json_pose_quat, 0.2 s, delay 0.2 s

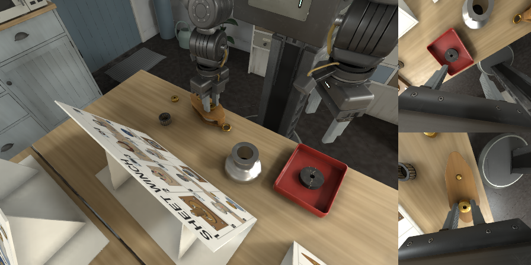R 448 19 58, 0 0 -100, -100 1 0, 27. L 410 318 173, 0 0 -100, -61 -79 1, 76. Base. Camera 795 387 546, -39 -50 -78, -73 68 -8
{"right": {"position": [0.448, 0.019, 0.058], "rotation": [0.001, 0.702, -0.712, 0.001], "gripper": 0.027}, "left": {"position": [0.410, 0.318, 0.173], "rotation": [0.003, 0.946, -0.324, 0.000], "gripper": 0.076}, "base": [0.000, 0.000, 0.000]}

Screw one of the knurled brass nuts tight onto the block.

{"right": {"position": [0.449, 0.019, 0.055], "rotation": [0.002, 0.308, -0.951, 0.001], "gripper": 0.001}, "left": {"position": [0.410, 0.319, 0.173]}}
